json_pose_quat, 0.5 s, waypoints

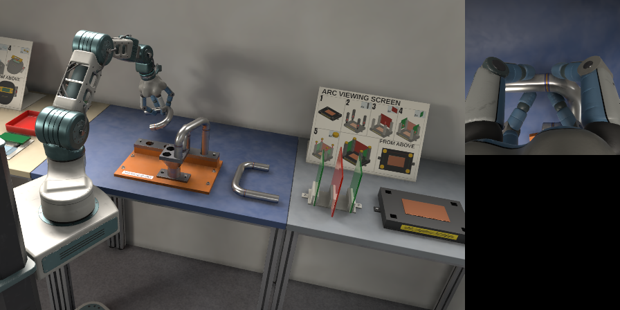R 675 276 960, 34 -5 -94, -35 -93 -7, 34, tips 0 -28 156, 31 0 156, 0 24 156, -27 0 156. Base. Camera -451 -876 1695, 71 49 -50, 61 -79 9
{"arm": {"position": [0.675, 0.276, 0.960], "rotation": [0.006, -0.968, 0.181, -0.175], "gripper": 0.034, "thumb": [0.000, -0.028, 0.156], "index": [0.031, 0.000, 0.156], "middle": [0.000, 0.024, 0.156], "ring": [-0.027, 0.000, 0.156]}, "base": [0.000, 0.000, 0.000]}

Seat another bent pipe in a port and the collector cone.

{"arm": {"position": [0.648, 0.251, 0.989], "rotation": [-0.137, -0.910, 0.051, -0.387], "gripper": 0.019, "thumb": [0.000, -0.005, 0.144], "index": [-0.006, -0.002, 0.135], "middle": [0.000, -0.008, 0.135], "ring": [0.006, -0.002, 0.137]}}
